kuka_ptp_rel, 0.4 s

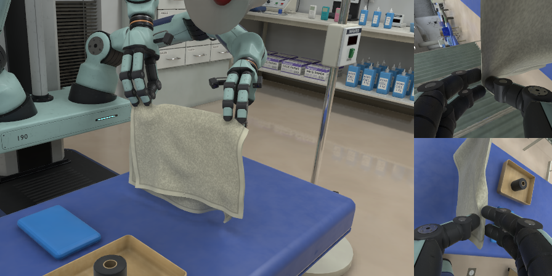R joints -42 31 -10 98 -69 71 112, 620 -70 273, 43 -32 -85, 19 -88 43, 2, tips 0 -15 175, 15 6 179, -15 12 177. L joints 16 61 47 64 -9 32 -82, 873 -24 282, 50 -79 -36, -8 38 -92, 0, tips 0 14 175, 15 -9 176, -15 -6 179. Torso joints 152. Camera 1395 -732 569, -60 71 -36, 74 66 7

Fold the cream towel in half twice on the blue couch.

R: GRIP(0.0)
